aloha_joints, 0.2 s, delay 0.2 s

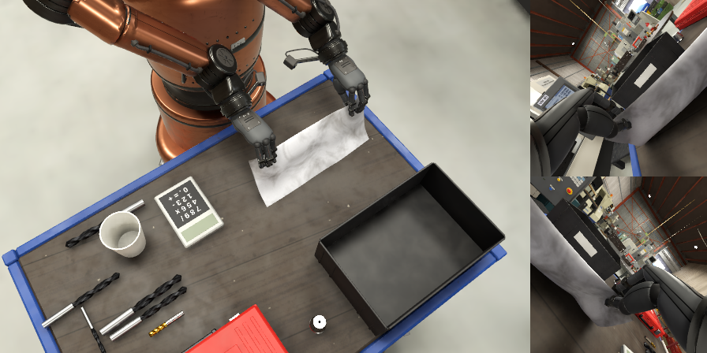R joints 16 62 30 111 13 -54 -55, 589 -21 99, 45 9 -89, 87 18 46, 0, tips 13 29 105, 18 41 105, 3 40 106, -11 39 102. L joints -50 84 -67 124 0 -51 56, 546 190 100, 45 9 -89, -87 -18 -46, 0, tips 12 -30 105, 18 -41 105, 2 -42 106, -10 -38 102. Torso joints 135. Camera 1000 -200 930, -41 17 -90, 38 92 0
[-0.871, 1.460, -1.165, 2.172, -0.002, -0.889, 0.971, 0.00, 0.012, -0.030, 0.105, 0.018, -0.041, 0.105, 0.002, -0.042, 0.106, -0.010, -0.038, 0.102, 0.273, 1.087, 0.527, 1.929, 0.230, -0.940, -0.959, 0.00, 0.013, 0.029, 0.105, 0.018, 0.041, 0.105, 0.003, 0.040, 0.106, -0.011, 0.039, 0.102, 0.135]

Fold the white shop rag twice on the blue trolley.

[-0.907, 1.659, -1.028, 2.286, 0.344, -1.134, 0.949, 0.00, 0.018, -0.071, 0.079, 0.015, -0.017, 0.090, 0.005, -0.030, 0.099, -0.010, -0.038, 0.102, 0.349, 1.207, 0.465, 2.079, -0.067, -1.246, -0.845, 0.00, 0.019, 0.070, 0.079, 0.014, 0.017, 0.091, 0.005, 0.026, 0.097, -0.010, 0.038, 0.103, 0.135]
